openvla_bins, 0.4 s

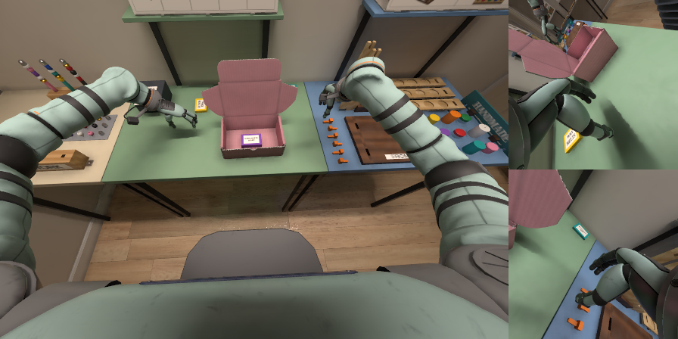R 244 -214 595, -1 45 89, 3 -89 45, 49, tips 12 8 104, 18 70 105, 4 70 105. L -261 -164 627, -2 34 94, -99 9 -5, 60, tips 13 -3 105, 18 -76 106, 3 -76 106. Base. Camera 545, 1 -45 -89

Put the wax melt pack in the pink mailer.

128 127 130 128 128 128 154 128 128 128 128 128 128 128 128 128 128 127 129 128 128 128 190 128 128 128 128 128 128 128 128 128 179 129 128
